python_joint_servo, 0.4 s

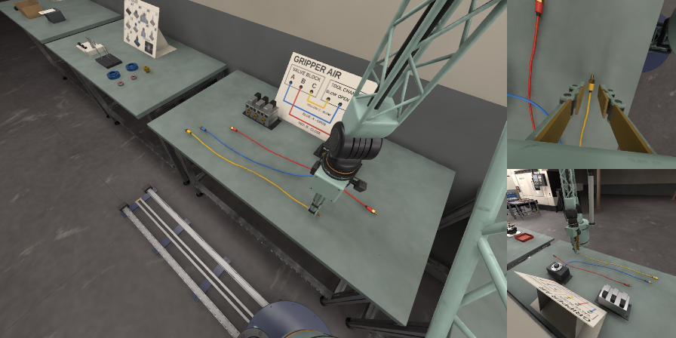R joints -37 33 141 -1 6 125, 420 288 58, 0 0 -100, -100 -4 0, 34. Torso joints 162. Base. Camera 35 257 730, 44 37 -82, 65 -76 0
arm.servo_j([-0.638, 0.577, 2.463, -0.015, 0.100, 2.187])
arm.gripper.move(0.034)
torso.move(0.162)
base.move(0.000, 0.000, 0.000)

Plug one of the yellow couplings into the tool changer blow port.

arm.servo_j([-0.638, 0.620, 2.463, -0.023, 0.056, 2.187])
arm.gripper.move(0.028)
